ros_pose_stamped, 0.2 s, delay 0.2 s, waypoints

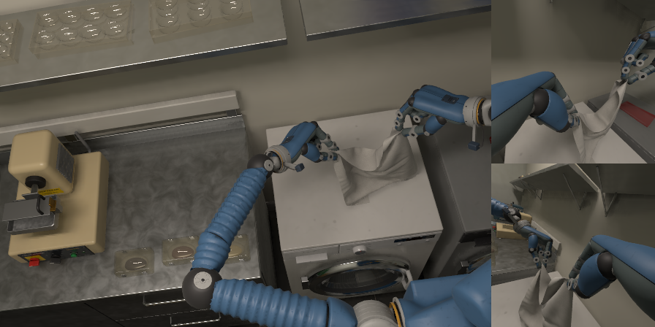R 635 67 420, 12 43 -90, 71 59 37, 0, tips 27 61 196, 30 87 198, 11 72 102, -19 69 90. L 651 292 311, -4 -66 -75, -95 26 -17, 0, tips 26 -60 199, 31 -84 201, 11 -72 101, -18 -69 90. Camera -227 442 1847, 50 8 -86, -9 -99 -14
right_pose: {position: {x: 0.6353, y: 0.0674, z: 0.4198}, orientation: {x: -0.391, y: -0.892, z: -0.225, w: 0.034}}
right_gripper: {position: 0.0000}
right_thumb: {thumb_x: 0.0272, thumb_y: 0.0614, thumb_z: 0.1961}
right_index: {index_x: 0.0304, index_y: 0.0872, index_z: 0.1979}
right_middle: {middle_x: 0.0110, middle_y: 0.0723, middle_z: 0.1015}
right_ring: {ring_x: -0.0185, ring_y: 0.0693, ring_z: 0.0900}
left_pose: {position: {x: 0.6514, y: 0.2924, z: 0.3114}, orientation: {x: 0.543, y: -0.763, z: 0.272, w: 0.222}}
left_gripper: {position: 0.0000}
left_thumb: {thumb_x: 0.0265, thumb_y: -0.0603, thumb_z: 0.1986}
left_index: {index_x: 0.0308, index_y: -0.0840, index_z: 0.2006}
left_middle: {middle_x: 0.0111, middle_y: -0.0718, middle_z: 0.1015}
left_ring: {ring_x: -0.0185, ring_y: -0.0691, ring_z: 0.0897}

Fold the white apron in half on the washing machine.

right_pose: {position: {x: 0.6292, y: 0.0561, z: 0.3363}, orientation: {x: -0.470, y: -0.860, z: -0.198, w: 0.031}}
right_thumb: {thumb_x: 0.0274, thumb_y: 0.0643, thumb_z: 0.1953}
right_index: {index_x: 0.0304, index_y: 0.0856, index_z: 0.1978}
right_middle: {middle_x: 0.0109, middle_y: 0.0719, middle_z: 0.1006}
right_ring: {ring_x: -0.0185, ring_y: 0.0694, ring_z: 0.0900}
left_pose: {position: {x: 0.6393, y: 0.3310, z: 0.3845}, orientation: {x: 0.528, y: -0.821, z: 0.204, w: 0.072}}
left_gripper: {position: 0.0003}
left_thumb: {thumb_x: 0.0270, thumb_y: -0.0703, thumb_z: 0.1958}
left_index: {index_x: 0.0319, index_y: -0.0749, index_z: 0.1979}
left_middle: {middle_x: 0.0111, middle_y: -0.0713, middle_z: 0.1017}
left_ring: {ring_x: -0.0185, ring_y: -0.0692, ring_z: 0.0896}
